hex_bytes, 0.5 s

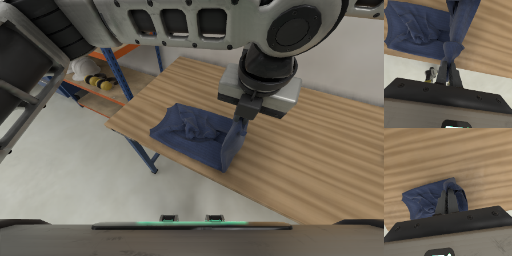R 202 240 377, 13 97 21, 89 -2 -45, 4. L 116 235 198, 13 97 21, 89 -2 -45, 8. Base. Head 0 54. Camera 1314, 0 81 58, 100 0 0

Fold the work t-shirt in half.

7D54A791B6EA84F7BCFFF7C44A49206F68527B6F1D800800800800800
